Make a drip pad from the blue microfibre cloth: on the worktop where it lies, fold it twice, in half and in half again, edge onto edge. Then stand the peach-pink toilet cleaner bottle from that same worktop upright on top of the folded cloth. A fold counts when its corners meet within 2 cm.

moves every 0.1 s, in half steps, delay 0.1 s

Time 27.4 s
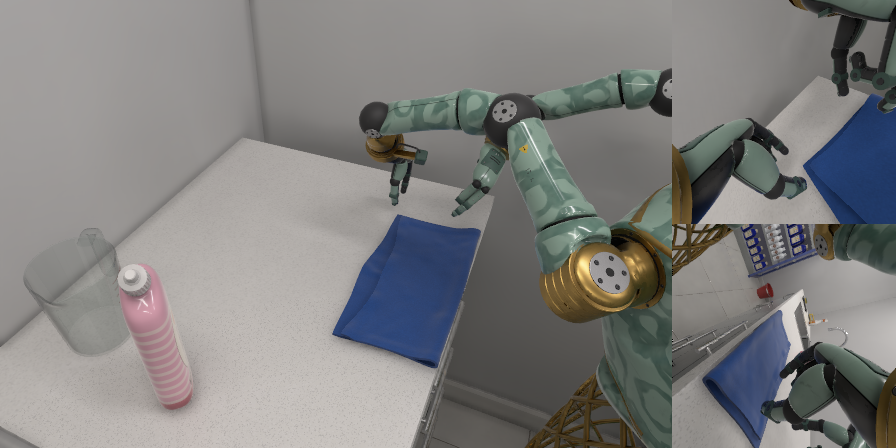C539 R553638431452587507460485410023t513515604i513564605m506536563e626582427 L527640444502599485459487410022t513485605i513436606m506463562e557579400

R518524500498500496500 L517518490
R528544503495498492500 L529532485
R532558503495498492500 L532546483
R528562501497498494500 L529550485502500500500
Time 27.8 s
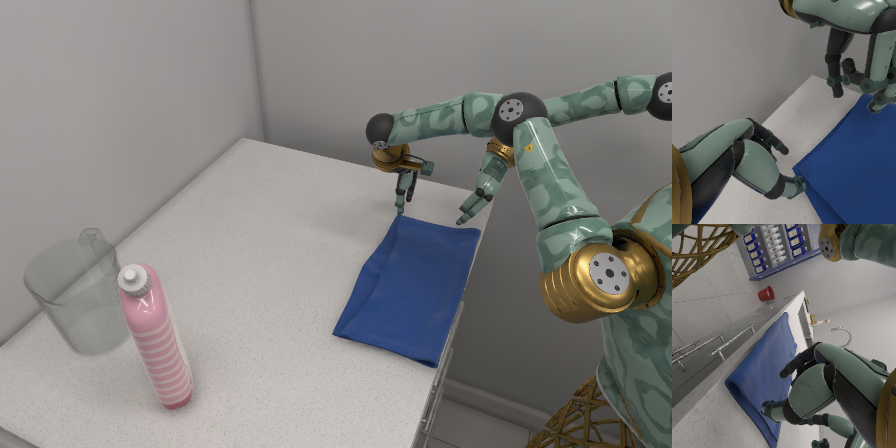C539 R557646432455589503461484410023t513515604i513564605m506536563e627586429 L531647441502599486459488410022t513485605i513436606m506463562e561579401

R518546498500500496500 L517540490
R506526497 L505526493
R504512496 L502512496
R504506496
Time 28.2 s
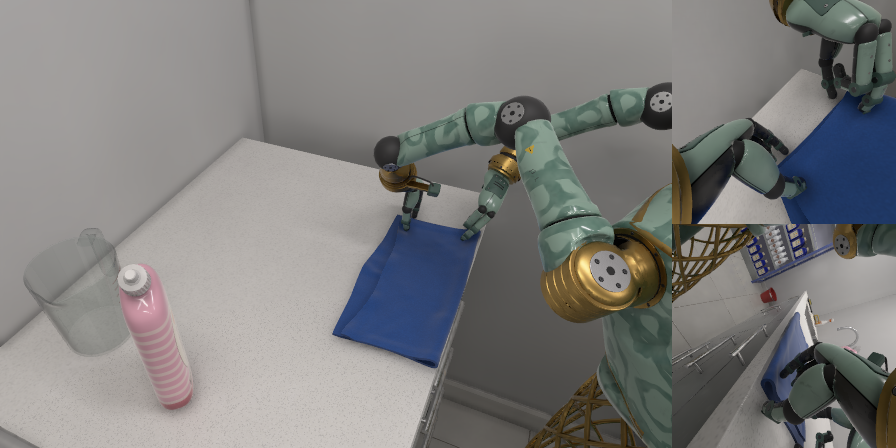C539 R560653432457590504460485410022t511515604i513564605m506536563e627589430 L533653440502599487459489410022t513485605i513437605m506463562e561581402

hold
hold
Rt502505501i500496501 Lt500495500i500506500
hold
Ri500496500 L502504498
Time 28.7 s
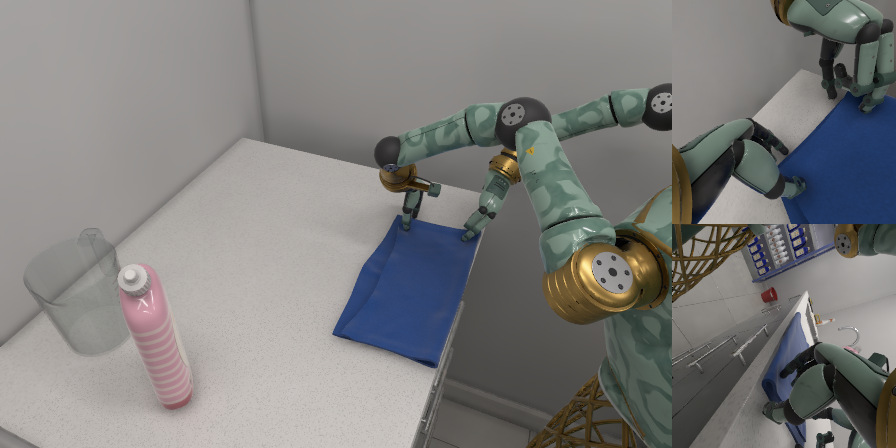C539 R560653432457590504460485410021t511516604i513563606m506536563e627590430 L533653440502599487459489410020t513483605i513438606m506463562e561582402

R500504496t502506500i500493500 Lt500495500i500506500
Rt502506500i500493500 Lt500495500i500506500
Rt502507500i500494500 Lt500495500i500507500
Rt502506500i500493500 Lt500495500i501507500
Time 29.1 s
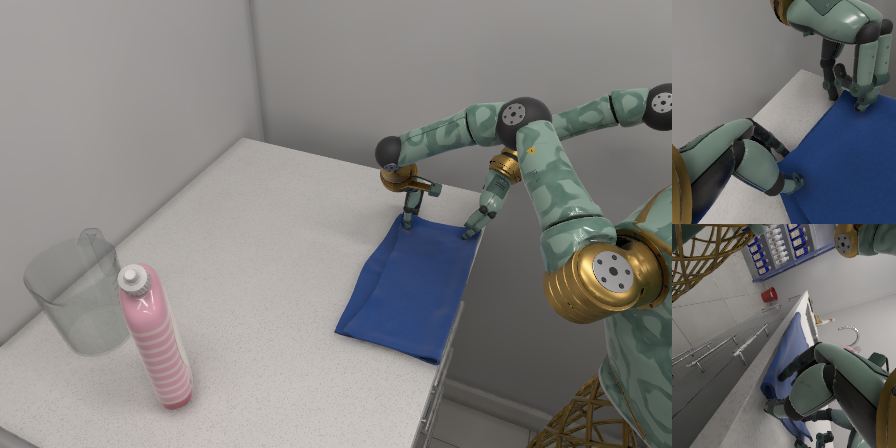C539 R560653432457590504460485410014t511520605i513556606m506536563e627590430 L534653440502599487459489410013t513479605i513444606m506463562e561582402

Rt502506500i501492500 Lt500494500i501507500
Rt502506500i501492500 Li501507500
Rt502507499i501491499 Lt500493499i501508499
Rt501506500i501491499 Lt500493499i501508499
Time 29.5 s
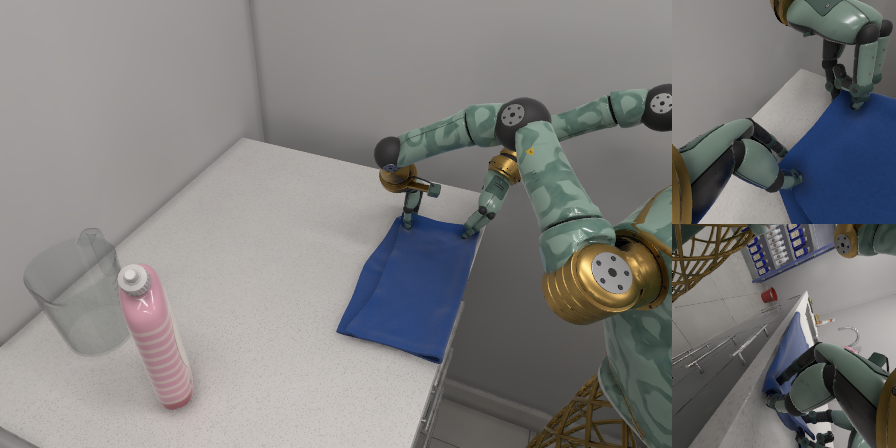C539 R559653431457590503460485410005t511526605i513551607m506536563e626590430 L533653440502599486459488410006t513476605i513451606m506463562e561582402

Rt501506500i501491498 Lt500497499i501508498
Rt501505500i501496499 Li501507498
Rt501507499 Li501507498
Rt501508499 Li501505499
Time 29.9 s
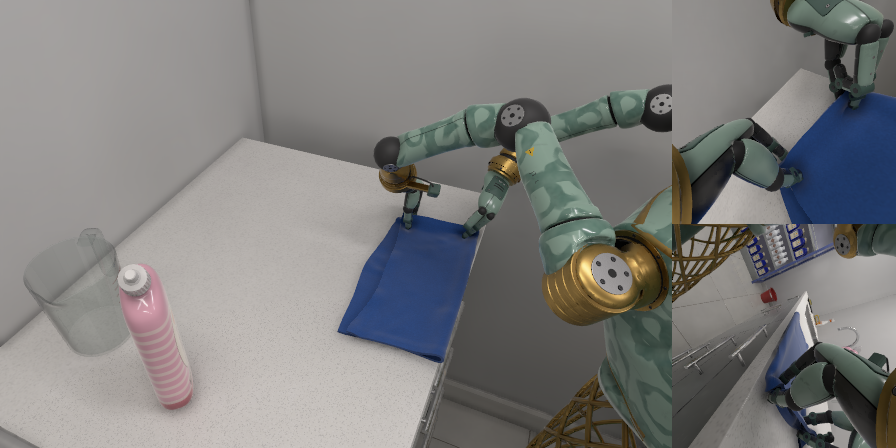C539 R559653431457590503460484410000t512530605i513548607m506536563e626590430 L533653440502599486459488410003t514476605i514456605m506463562e561582402

Rt501508499 Lt499497500
Rt501512496i502485495m500500499 Lt500488497i502510496
Rt504527487i506469485m500500498 Lt502471489i505524487m500500498
Rt507539475i510457472m500500497 Lt505458477i508535473m500500497
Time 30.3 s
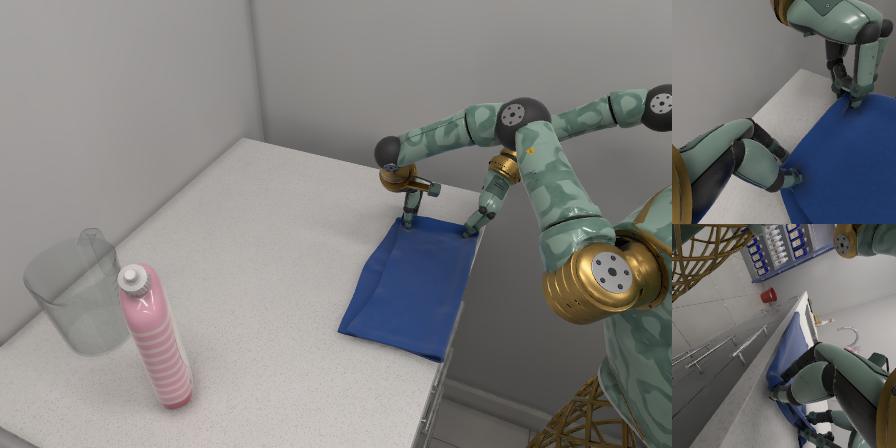C539 R559653432457590503460484410000t512533605i513548607m506536562e627590430 L533653440502599486459488410001t514475605i515460605m506463562e561582402

Rt507542471i511456468m500500497 Lt505457474i508537469
Rm500500497 Li509536470m500500497
Rm500500497 Lt506457474
Li509537469m500500497
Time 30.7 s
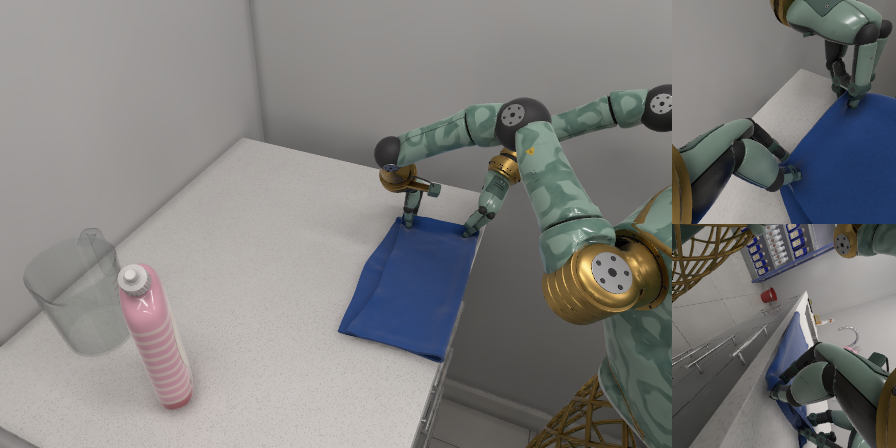C539 R559653432457590503460484410000t512534605i513547606m506536558e627590430 L533653440502599486459488410000t513473605i515460605m506463558e561582402

Rm500500497
Lt506457474m500500497
Rm500500497
Lm500500498
Rm500501498 Lm500499498
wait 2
Rm500501499
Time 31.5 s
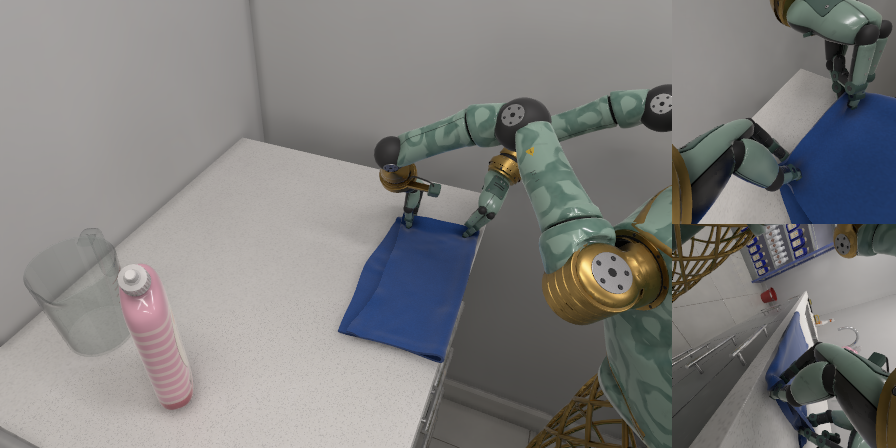C539 R559653432457590503460484410000t512534605i513547606m506538553e627590430 L533653440502599486459488410000t513473605i515460605m506462553e561582402

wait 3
R504478500500498500500 L502478502
R506452503500498502500 L502452504500500498500
R508428503500498504500 L505426506
R510410501503498506500 L509410505
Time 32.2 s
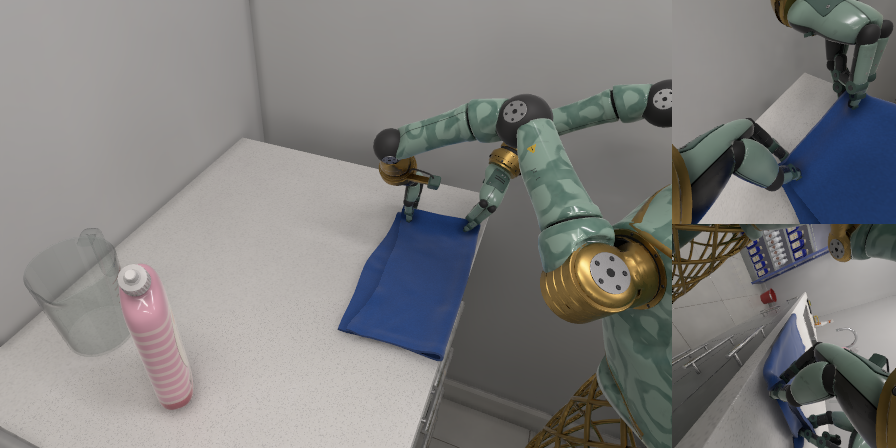C539 R559646433456590503461484409000t512534605i513547606m506538553e629584430 L533646441503599486459488410000t513473605i515460605m506462553e562578400

R512404501503498508500 L508404503498498500500
R510406503501500508500 L506406503498498498500
R509412505501500508500e507472487 L505410506
R507418505501498508500e503478486 L503418508i510538469
